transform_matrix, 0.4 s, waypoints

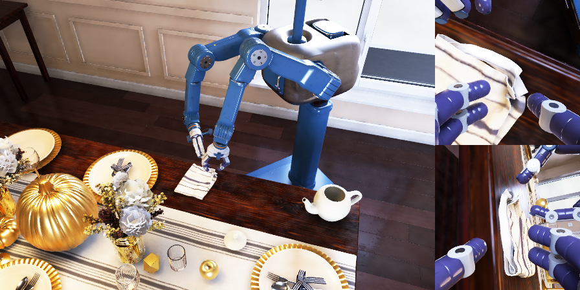R 537 4 23, 19 95 -25, 26 19 95, 38, tips 0 -28 145, 12 27 146, -12 27 146. L 531 110 47, 15 -15 -98, -89 42 -20, 35, tips 0 27 146, 12 -24 147, -12 -26 146. Camera 1003 1125 1220, -32 -66 -68, -89 46 -2
right matrix: -0.947 0.257 0.194 0.537 0.247 0.195 0.949 0.004 0.206 0.947 -0.248 0.023; gripper: 0.038; thumb: 0.000 -0.028 0.145; index: 0.012 0.027 0.146; middle: -0.012 0.027 0.146
left matrix: -0.437 -0.887 0.150 0.531 -0.896 0.416 -0.154 0.110 0.074 -0.201 -0.977 0.047; gripper: 0.035; thumb: 0.000 0.027 0.146; index: 0.012 -0.024 0.147; middle: -0.012 -0.026 0.146

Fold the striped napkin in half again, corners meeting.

right matrix: -0.948 0.256 0.190 0.538 0.243 0.196 0.950 0.004 0.206 0.947 -0.248 0.023; gripper: 0.037
left matrix: -0.349 -0.936 0.053 0.514 -0.926 0.336 -0.171 0.117 0.143 -0.109 -0.984 0.064; gripper: 0.034; thumb: 0.000 0.026 0.146; index: 0.012 -0.025 0.147; middle: -0.012 -0.025 0.146
